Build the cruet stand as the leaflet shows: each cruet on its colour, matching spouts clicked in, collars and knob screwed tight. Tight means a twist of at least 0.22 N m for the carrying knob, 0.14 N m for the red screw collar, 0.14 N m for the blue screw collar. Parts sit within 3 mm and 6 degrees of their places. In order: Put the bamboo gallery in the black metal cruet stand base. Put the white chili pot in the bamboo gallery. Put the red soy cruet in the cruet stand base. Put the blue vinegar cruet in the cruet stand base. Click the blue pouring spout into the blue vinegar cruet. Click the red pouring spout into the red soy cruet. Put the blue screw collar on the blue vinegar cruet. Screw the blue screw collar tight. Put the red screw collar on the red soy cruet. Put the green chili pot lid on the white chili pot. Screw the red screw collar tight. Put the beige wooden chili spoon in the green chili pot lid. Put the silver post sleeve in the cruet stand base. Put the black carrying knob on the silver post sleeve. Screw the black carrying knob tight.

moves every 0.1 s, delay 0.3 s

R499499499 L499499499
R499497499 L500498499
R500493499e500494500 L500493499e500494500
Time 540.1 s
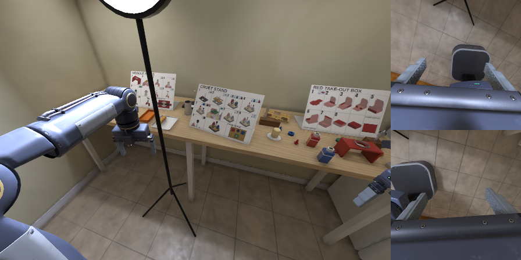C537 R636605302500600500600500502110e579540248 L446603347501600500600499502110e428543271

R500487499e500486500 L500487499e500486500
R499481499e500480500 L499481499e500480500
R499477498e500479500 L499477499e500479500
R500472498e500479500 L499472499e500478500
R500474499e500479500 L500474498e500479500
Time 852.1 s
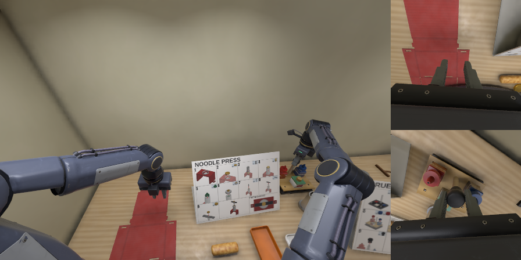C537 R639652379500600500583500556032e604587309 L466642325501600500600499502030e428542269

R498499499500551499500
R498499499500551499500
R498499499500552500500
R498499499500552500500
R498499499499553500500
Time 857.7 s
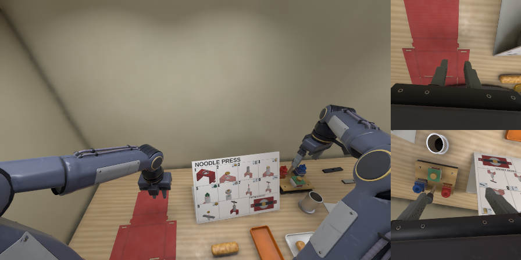C537 R620620352500600500407500464110e586550283 L466642325501600500600499502030e428542270

hold
hold
hold
hold
hold
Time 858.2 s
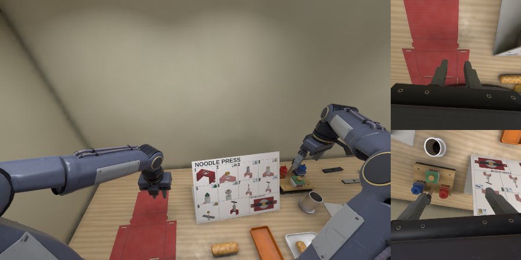C537 R619619350500600500407500464110e586548280 L466642325501600500600499502030e428542270

hold
hold
hold
hold
hold
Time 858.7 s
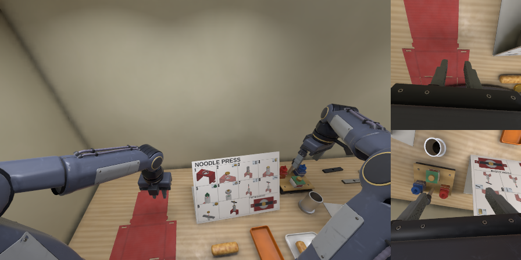C537 R619619350500600500407500464110e586548280 L466642325501600500600499502030e428542270

done
